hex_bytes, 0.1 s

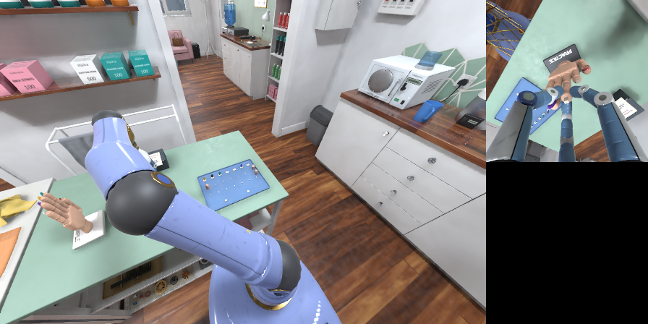R -362 499 380, 0 100 0, -60 0 80, 13, tips 0 -14 147, 11 7 147, -13 7 146. Base. Camera 731, 0 72 69, 100 0 0

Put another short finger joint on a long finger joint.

800800800800800800FFF800800800800800800800800800800800800
